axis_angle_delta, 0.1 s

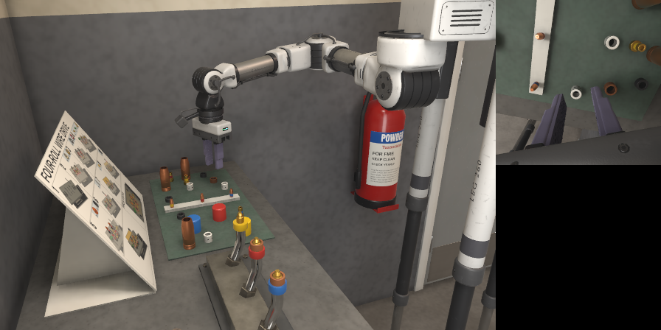R 687 -140 87, 0 0 -100, 73 -68 0, 32. Base. Camera 534 868 494, 5 -92 -38, -100 -5 -3

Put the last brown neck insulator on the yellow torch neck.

position: 1.2 -4.1 -2.2; rotation: -0.64 -0.77 -0.10 0.2
